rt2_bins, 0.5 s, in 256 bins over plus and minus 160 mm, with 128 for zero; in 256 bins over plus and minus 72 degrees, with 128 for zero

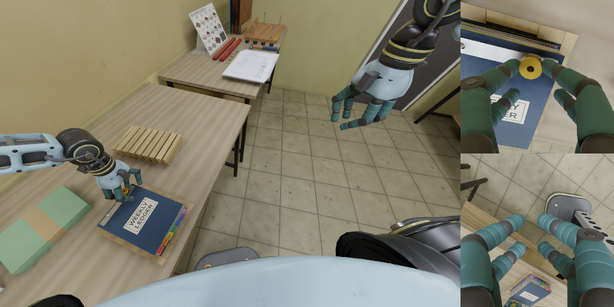R 357 -349 315, 0 0 -100, -99 -17 0, 12, tips 18 -21 131, 19 8 131, -19 8 131, -19 -21 131. L 394 285 80, -3 2 -100, 96 -29 -3, 20, tips 19 11 133, 19 -25 134, -19 -28 131, -19 28 131. Base. Camera 125 -14 571, 58 -10 -80, -18 -98 0

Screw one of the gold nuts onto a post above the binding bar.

0 128 128 128 128 128 128 226 128 128 128 128 128 128 128 128 128 128 128 128 123 129 127 128 128 92 243 128 128 128 128 128 128 128 128 128 128 128 128 128 128 128
